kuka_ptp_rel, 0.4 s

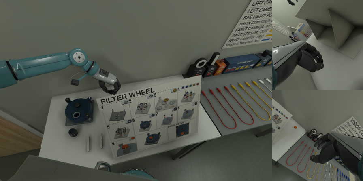R joints 40 57 5 99 71 -98 -11, 467 -437 344, 0 0 -100, 92 39 0, 34, tips 15 22 125, 24 72 125, 6 71 125. L joints 71 52 -85 90 106 -51 -55, 472 206 127, 0 -1 -100, -17 98 -1, 17, tips 15 -29 124, 24 -61 125, 6 -61 125. Torso joints 372. Base. Head 10 52. Camera 121 16 621, 60 11 -79, 18 -98 0

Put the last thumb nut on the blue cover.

R: PTP_REL {A1 0.05, A2 -0.02, A3 -0.06, A4 -0.11, A5 -0.03, A6 0.02, A7 -0.06}
L: PTP_REL {A1 0.21, A2 -0.31, A3 -0.19, A4 -0.21, A5 -0.40, A6 -0.18, A7 0.41}
L: GRIP(1.9)
SET_base({forward -33.5, left 31.1, turn_left 6.87})
